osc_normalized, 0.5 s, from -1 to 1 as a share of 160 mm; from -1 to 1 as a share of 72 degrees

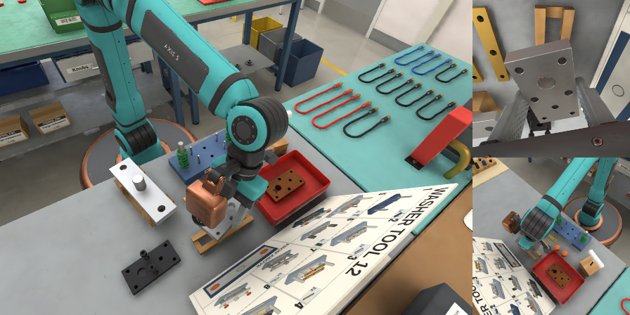R 682 71 76, 12 -33 -94, 94 34 0, 56. Camera 892 -63 575, -51 37 -77, 52 85 6

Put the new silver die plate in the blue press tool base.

[-0.041, 0.040, -0.001, -0.003, 0.002, 0.206, 0.17]
